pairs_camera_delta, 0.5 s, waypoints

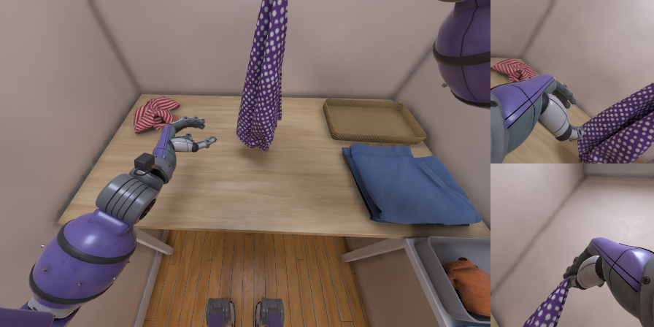R 52 -306 251, -47 -21 86, -33 -86 -40, 0, tips 13 40 125, 24 49 125, 7 52 126, -10 43 56. L -101 -80 441, 79 -29 54, 56 71 -43, 47, tips 15 -17 124, 23 -79 125, 6 -79 125, -10 -40 66. Base. Head 0 54. Camera 1317, 0 -58 -81

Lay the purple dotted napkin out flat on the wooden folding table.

R: position x=+0 y=+0 z=+0 thumb thumb_x=+4 thumb_y=+22 thumb_z=-8 index index_x=-3 index_y=-10 index_z=-4 middle middle_x=-1 middle_y=-10 middle_z=-5 ring ring_x=+0 ring_y=+0 ring_z=+0 | L: position x=+75 y=+19 z=+53 rotation rx=+0.0 ry=+17.2 rz=+10.0 grip=-1 thumb thumb_x=+0 thumb_y=+1 thumb_z=+1 index index_x=+0 index_y=+1 index_z=+0 middle middle_x=+0 middle_y=+1 middle_z=+0 ring ring_x=+0 ring_y=+0 ring_z=+0
